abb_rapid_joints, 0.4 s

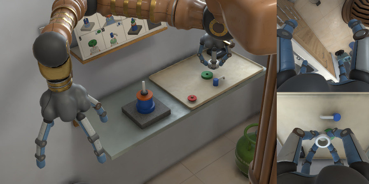R joints 18 75 -105 92 73 -76 10, 623 47 80, 0 0 -100, 38 93 0, 47, tips 0 -33 179, 33 -1 178, 0 34 179, -34 0 178. L joints 51 92 81 118 -96 -97 -46, -64 729 400, 0 0 -100, 57 -82 0, 195, tips 0 110 179, 110 0 179, 0 -110 179, -110 0 179. Torso joints 406. Camera -844 660 1107, 79 -12 -60, -21 -97 -8
T_ROB_R: MoveAbsJ [18.4,74.6,-104.9,92.4,73.5,-76.0,10.2], vmax, fine, tool0;
T_ROB_R: g_MoveTo 47.2;
T_ROB_R: Set_thumb [0.0,-32.9,178.8];
T_ROB_R: Set_index [33.0,-0.5,178.4];
T_ROB_R: Set_middle [0.2,33.9,178.7];
T_ROB_R: Set_ring [-34.0,-0.1,178.2];
T_ROB_L: MoveAbsJ [51.3,92.4,80.6,118.4,-96.4,-97.1,-45.5], vmax, fine, tool0;
T_ROB_L: g_MoveTo 195.4;
T_ROB_L: Set_thumb [0.0,109.8,178.8];
T_ROB_L: Set_index [109.8,0.0,178.8];
T_ROB_L: Set_middle [0.0,-109.9,178.8];
T_ROB_L: Set_ring [-109.8,0.0,178.8];
Set_torso [405.6];

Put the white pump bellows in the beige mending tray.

T_ROB_R: MoveAbsJ [23.7,73.6,-107.5,90.2,72.7,-73.2,3.9], vmax, fine, tool0;
T_ROB_R: g_MoveTo 32.5;
T_ROB_R: Set_thumb [0.0,-24.9,174.8];
T_ROB_R: Set_index [23.1,-0.4,174.1];
T_ROB_R: Set_middle [-0.8,22.9,173.7];
T_ROB_R: Set_ring [-23.9,0.0,173.9];
T_ROB_L: MoveAbsJ [51.3,92.4,80.6,118.3,-96.4,-97.1,-45.4], vmax, fine, tool0;
Set_torso [404.3];
